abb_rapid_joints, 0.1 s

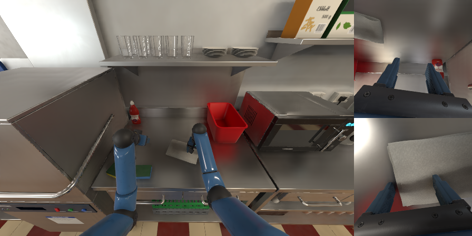R joints -10 37 82 0 -112 29, 640 -114 16, 12 1 -99, 31 95 5, 82. L joints -2 25 129 0 -111 -8, 592 201 180, 68 -3 -73, 14 99 9, 57. Torso joints 621. Camera 118 1 664, 82 1 -58, 1 -100 0
T_ROB_R: MoveAbsJ [-10.5,36.8,82.0,-0.5,-112.0,28.7], vmax, fine, tool0;
T_ROB_R: g_MoveTo 81.5;
T_ROB_L: MoveAbsJ [-1.5,25.3,128.8,0.4,-111.1,-8.2], vmax, fine, tool0;
T_ROB_L: g_MoveTo 56.6;
Set_torso [621.2];

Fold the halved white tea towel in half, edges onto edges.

T_ROB_R: MoveAbsJ [-10.7,37.0,81.0,0.5,-111.0,29.4], vmax, fine, tool0;
T_ROB_R: g_MoveTo 64.2;
T_ROB_L: MoveAbsJ [-1.3,25.4,128.5,0.6,-110.9,-8.2], vmax, fine, tool0;
